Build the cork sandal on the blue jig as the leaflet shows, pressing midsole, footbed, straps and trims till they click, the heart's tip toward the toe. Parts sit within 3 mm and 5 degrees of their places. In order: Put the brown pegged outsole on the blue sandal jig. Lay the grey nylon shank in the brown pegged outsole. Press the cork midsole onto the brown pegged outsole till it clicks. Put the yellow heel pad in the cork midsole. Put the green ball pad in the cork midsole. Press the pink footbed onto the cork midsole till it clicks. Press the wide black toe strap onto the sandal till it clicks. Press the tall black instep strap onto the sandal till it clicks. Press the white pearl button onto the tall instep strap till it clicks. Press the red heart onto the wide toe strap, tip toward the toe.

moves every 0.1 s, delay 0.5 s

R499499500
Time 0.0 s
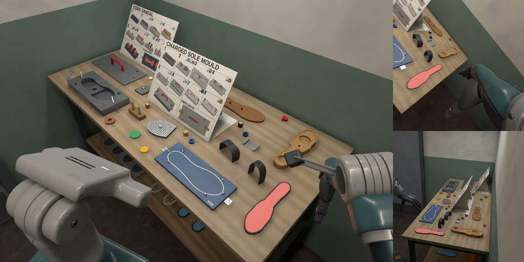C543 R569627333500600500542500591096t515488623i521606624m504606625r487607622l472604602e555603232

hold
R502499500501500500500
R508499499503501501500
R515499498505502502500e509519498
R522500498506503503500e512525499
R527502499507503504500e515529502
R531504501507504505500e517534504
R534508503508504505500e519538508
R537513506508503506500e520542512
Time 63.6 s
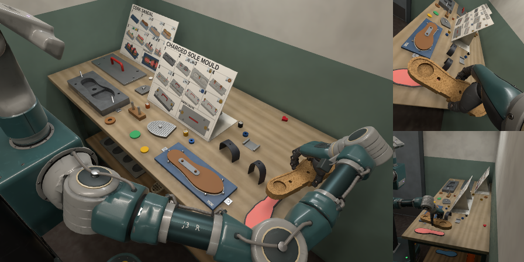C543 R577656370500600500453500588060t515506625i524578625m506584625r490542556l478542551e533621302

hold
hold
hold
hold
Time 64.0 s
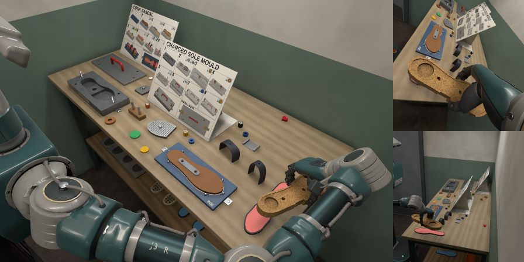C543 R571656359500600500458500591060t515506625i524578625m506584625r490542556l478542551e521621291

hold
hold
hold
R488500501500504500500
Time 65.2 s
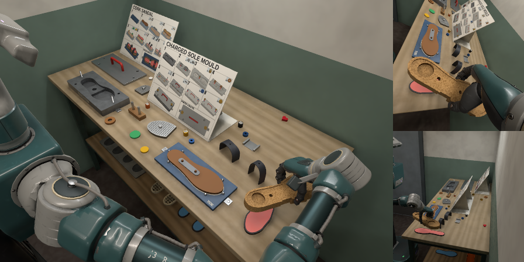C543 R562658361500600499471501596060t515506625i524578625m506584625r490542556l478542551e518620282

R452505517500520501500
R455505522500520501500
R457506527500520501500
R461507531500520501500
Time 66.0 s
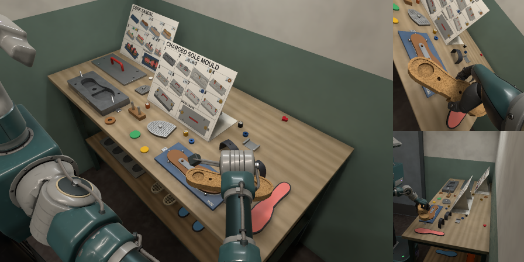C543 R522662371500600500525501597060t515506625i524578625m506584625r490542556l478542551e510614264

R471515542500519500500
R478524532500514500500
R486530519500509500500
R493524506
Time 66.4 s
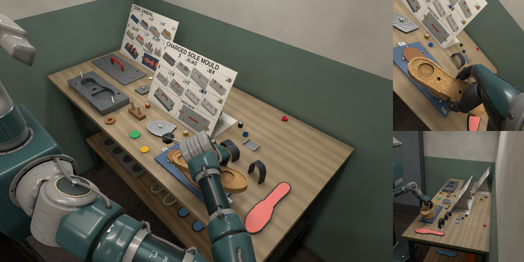C543 R507665385499600500551501586060t515506625i524578625m506584625r490542556l478542551e517625281

R497513501
R499505500
hold
hold
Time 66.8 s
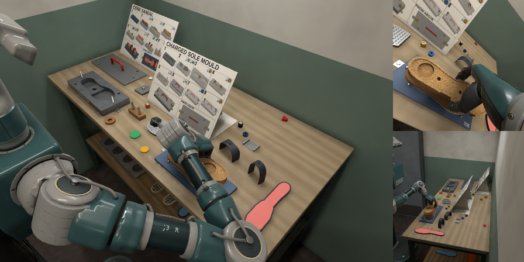C543 R498673400498600500569501572060t515506625i524578625m506584625r490542556l478542551e520639308

hold
R499500500
R499502501500500499500
R498504502
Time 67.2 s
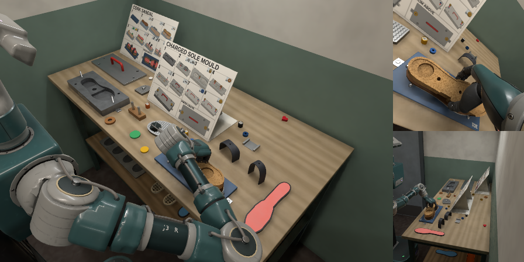C543 R497678401498600500571501571060t515506625i524578625m506584625r490542556l478542551e518643310

R498505503499500499500
R498505502
R499505501
R498505500
R499505500e501499497
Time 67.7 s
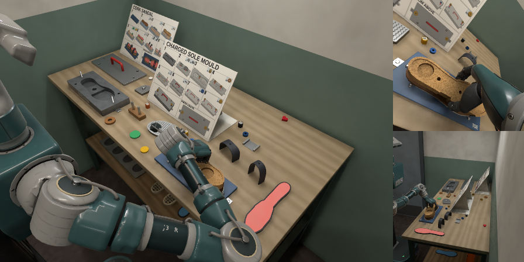C543 R497679401499600500571501571060t515506625i524578625m506584625r490542556l478542551e518643310

R498506500e501499497
R499505500
R499506500
R499506500
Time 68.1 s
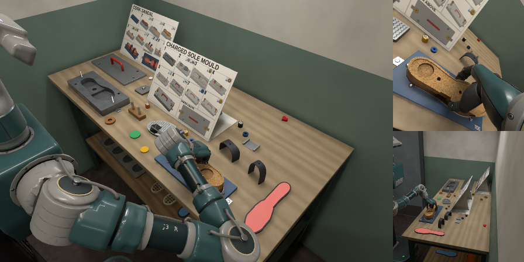C543 R497681402499600499571501571060t515506625i524578625m506584625r490542556l478542551e518644311

R499507499
R499499500m500485497r500501500
hold
hold
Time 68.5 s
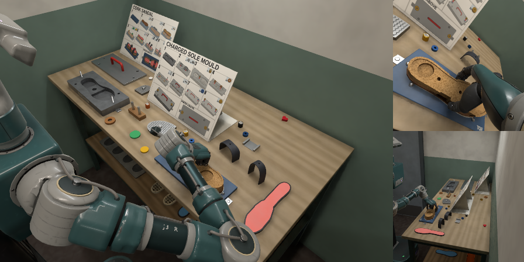C543 R497683402499600500571501571060t515506625i524578625m506584625r490542556l478542551e518644311

hold
hold
hold
R499501499t501520499i499489499m500492499
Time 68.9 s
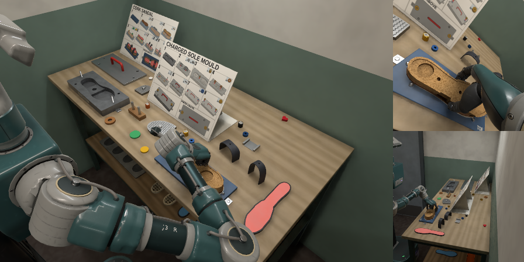C543 R497683402499600499571501571060t515506624i524577625m506583625r490542556l478542551e518644311

R499502499t500502500i500499500m500499500
Rt500499500i500501500m500501500
R499499500t500499500i500501500m500501500
R498491500t500499500i500502500m500502500
R498482500t500498500i500502500m500502500
R498477500t500493500i500511500m500507500r500499502l500499501
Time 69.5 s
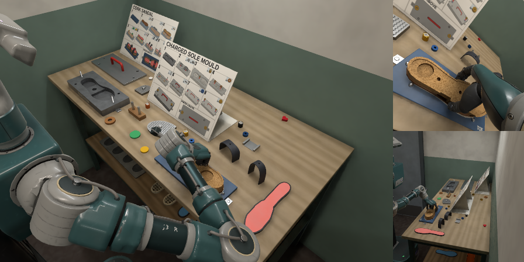C543 R497684402499600500571501571060t515505624i524578625m507583625r490543556l478542551e518645311

R499479500t500490500i499516500m500511500r500499504l501498505
R499487500t500494500l500499504
Rt500499500r500499506l500500504
Rt500502500i500502500l500499504
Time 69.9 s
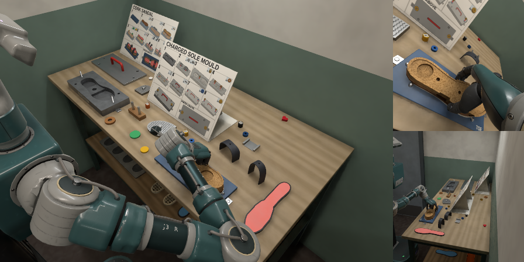C543 R497682402499600500571501571066t515503624i524580625m507586625r490543556l478542551e518644311

Rt500502500r500499504l501499504
Rr500500501l500500501
Rt500499500i499501500m499494500
Rt500496500i497504500m498473493l500501499
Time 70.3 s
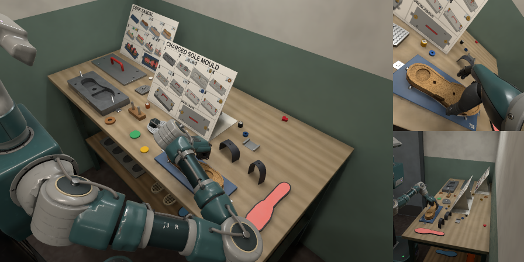C543 R497675402499600500571501571088t515494624i523596625m507597625r490542560l478540555e519642312

Rt500494499i494507499m499452471r500500501l501500500
Rt500494498i493506498m500456455l501500501
Rm502476463r500500502l501499502
Rt500497499r500499501
Rm500498493
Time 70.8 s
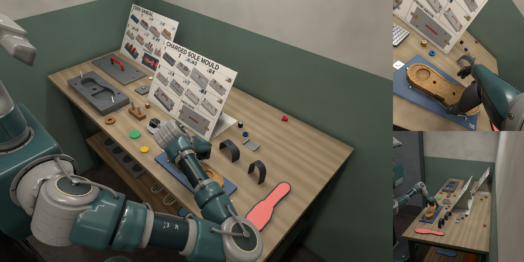C543 R497675402499600499571501571086t515496624i523598625m507596625r490541564l478540558e519642312

Rm500500495
hold
hold
hold
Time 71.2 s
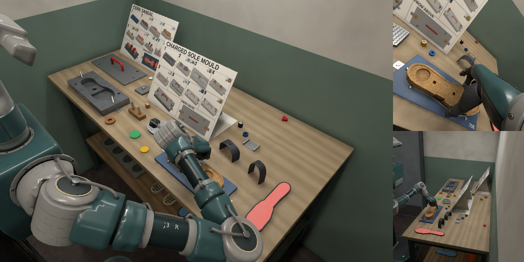C543 R497675402499600499571501571069t515489623i516602625m506544583r490541565l479540559e519642312

hold
hold
hold
hold
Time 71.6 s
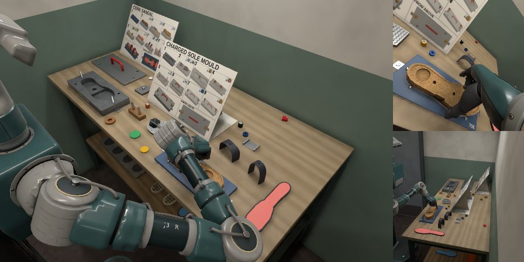C543 R497675402499600499571501571070t515488623i515601625m506543575r490540566l479539559e519642312

hold
R494491503500498500500t500503501i500501499
R489483507500494500500t500505502i499500500
R480483512500489500500
R473489516500485500500t500506501i500500499e501496518
R468495519500482500500t500504501i500499500e500498519
R468498520501481500500t500513502i500489502m500500497r500501498l500500498
R467500519501481500500t500502500i500496500m501500500r500501500l500500501
R467500519500481500500t500504499i500497499r500500501l500500501
R467500519500481500500t500498499i500501499m500500501
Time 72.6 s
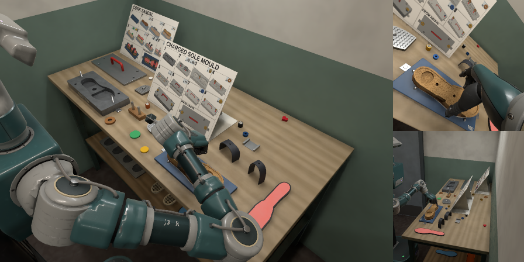C543 R493670404499600499565501576066t515491624i515600625m506543575r490540566l479539559e519640316

R468499520500481500500t500502499i500497499
R468500519501481500500t500503499i500495497
R468500519501481500500i500493494
R467500519500482500500t500505495i500495492e494498524
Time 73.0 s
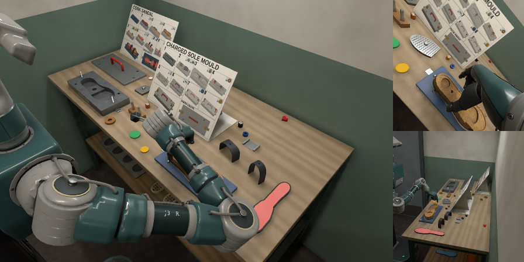C543 R480669412500600500543500590052t515501626i515592627m506543573r490541565l479539559e519641325

R467499520500482500500t500508489i500496492e494497525
R467503520500481501500t500511484i500496493e492500523
R469510519501482501500t500508488i500496492e490504520
R474526515501485500500t500504493i501496493
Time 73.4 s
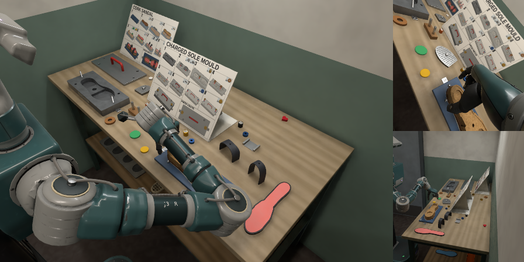C543 R467669420500600500517500598050t515502624i515590625m506543574r490540566l479539560e516642334

R480540511501488500500t500502497i501496495
R488544505500493500500t500504499i500495499m500500499r500500499l500500499
R495539502t500501500i500498500m500500501r500500499l501500500
R498526500r500500499
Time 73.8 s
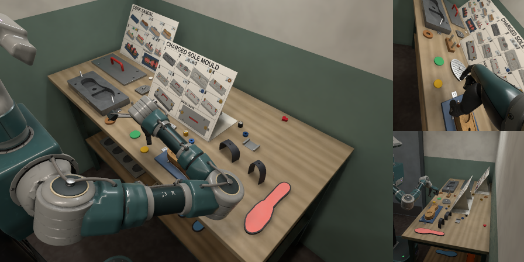C543 R454670427500600499491501600036t516512614i515582614m506543574r490540566l479539560e513641345

R499515499m500500501r500500501
R499505500
R499503500
hold
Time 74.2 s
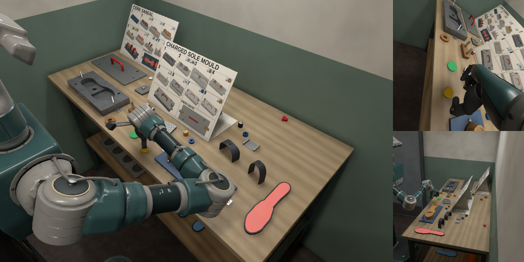C543 R446683432500600500474500597028t516517607i516577607m506543574r490540566l478539560e508647348

hold
hold
R499501499
R499503499
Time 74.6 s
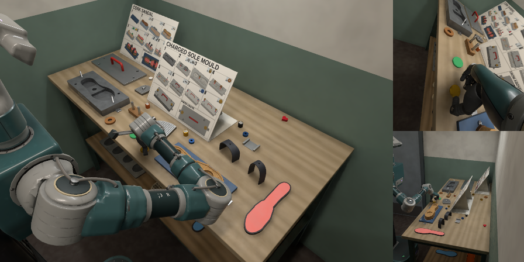C543 R446690432500600500474500597028t516517607i516576608m506543575r490540566l479539560e507651346

R499505499
R499506499
R499506500
R499506500
R499506500
